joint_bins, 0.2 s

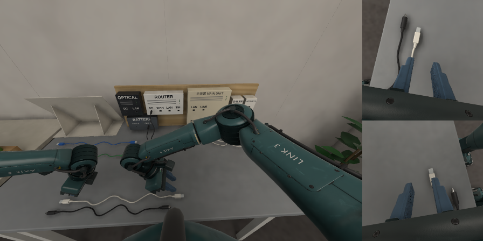R joints 87 -11 -113 83 -88 100 5, 348 18 854, 0 -53 -85, -100 1 -1, 31. L joints 96 62 -125 122 -118 92 -25, 349 377 857, 0 52 -86, 100 -1 0, 30. Torso joints 391. Base. Camera 115 -3 1334, 80 -4 -60, -5 -100 0

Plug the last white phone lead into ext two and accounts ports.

128 128 128 129 128 128 129 71 128 129 128 129 128 128 128 68 128 121 141 128
